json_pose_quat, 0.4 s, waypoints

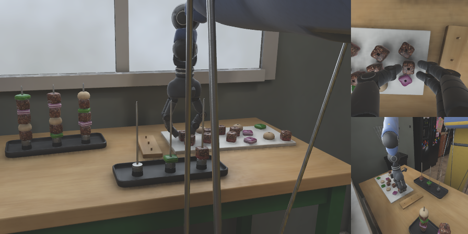R 843 -151 49, -1 0 -100, 17 99 0, 36, tips 0 -30 177, 15 29 178, -15 28 178. Camera -246 346 414, 89 -38 -26, -39 -92 2
{"arm": {"position": [0.843, -0.151, 0.049], "rotation": [0.003, -0.086, -0.996, -0.001], "gripper": 0.036, "thumb": [0.000, -0.030, 0.177], "index": [0.015, 0.029, 0.178], "middle": [-0.015, 0.028, 0.178]}}

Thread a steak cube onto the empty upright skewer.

{"arm": {"position": [0.843, -0.152, 0.041], "rotation": [0.001, -0.086, -0.996, -0.001], "gripper": 0.028, "thumb": [0.000, -0.025, 0.177], "index": [0.015, 0.025, 0.178], "middle": [-0.015, 0.024, 0.178]}}
